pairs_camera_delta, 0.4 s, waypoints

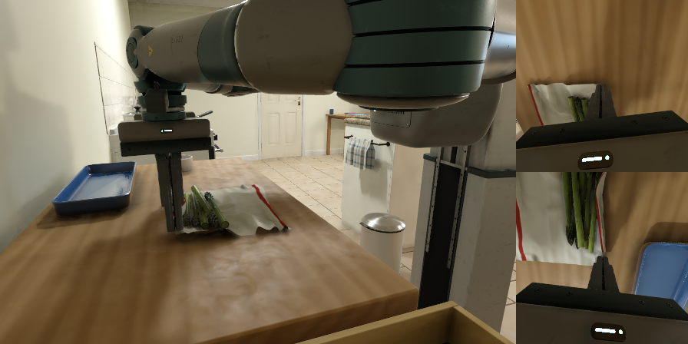R -204 28 724, 2 97 25, -97 8 -22, 2. L -137 82 501, 2 97 24, -94 10 -33, 2. Base. Camera 235, -2 -97 -24

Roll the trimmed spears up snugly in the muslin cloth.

R: position x=-26 y=+13 z=-4 rotation rx=+0.1 ry=-3.7 rz=-0.7 grip=+1 | L: position x=-20 y=+13 z=-5 rotation rx=+0.0 ry=+2.6 rz=+0.7 grip=+1
